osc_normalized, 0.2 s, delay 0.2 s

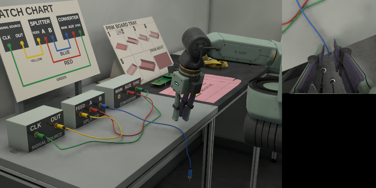R 506 -208 61, 20 -16 -97, -56 -83 2, 20. Camera 233 886 489, 33 -89 -31, -94 -35 0

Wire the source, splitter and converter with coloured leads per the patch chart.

[0.003, 0.005, -0.023, 0.012, 0.003, 0.219, 0.67]
